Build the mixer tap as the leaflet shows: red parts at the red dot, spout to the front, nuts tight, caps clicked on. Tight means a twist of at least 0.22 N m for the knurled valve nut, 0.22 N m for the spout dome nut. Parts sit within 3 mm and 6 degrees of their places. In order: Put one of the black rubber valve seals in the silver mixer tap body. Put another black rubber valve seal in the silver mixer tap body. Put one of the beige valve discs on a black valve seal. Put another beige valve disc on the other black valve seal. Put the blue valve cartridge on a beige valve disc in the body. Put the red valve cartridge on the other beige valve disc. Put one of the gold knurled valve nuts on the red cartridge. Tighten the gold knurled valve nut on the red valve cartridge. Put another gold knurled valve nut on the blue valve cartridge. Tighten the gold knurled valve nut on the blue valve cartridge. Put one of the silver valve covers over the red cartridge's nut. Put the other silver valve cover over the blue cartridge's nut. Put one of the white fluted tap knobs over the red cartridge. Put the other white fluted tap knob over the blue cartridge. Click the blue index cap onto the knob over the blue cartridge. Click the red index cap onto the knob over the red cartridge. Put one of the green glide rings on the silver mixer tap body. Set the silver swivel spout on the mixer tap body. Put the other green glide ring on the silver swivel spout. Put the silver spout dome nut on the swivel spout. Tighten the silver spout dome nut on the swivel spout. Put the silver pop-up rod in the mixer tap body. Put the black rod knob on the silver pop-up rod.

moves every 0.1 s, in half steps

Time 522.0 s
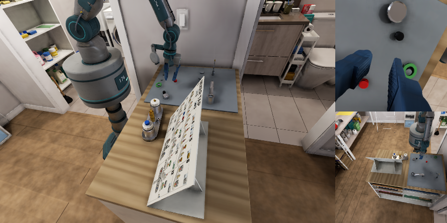C544 R487634455484599502403484520029e453486462

R529522579
R526524571
R520526560
R512528545
R506528529
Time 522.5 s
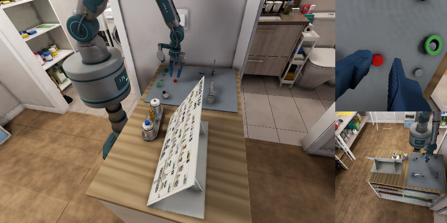C544 R494640471484599502403484520029e461493472

R502522518
R501512510
hold
hold
R498498498
hold
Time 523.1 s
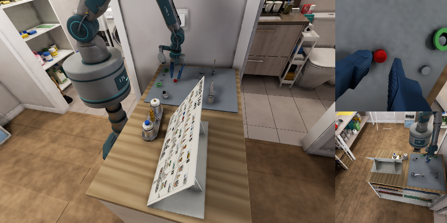C544 R494645475484599503403484520029e463495474

hold
R497498496
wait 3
R498498498
hold
R498500498
R500504498
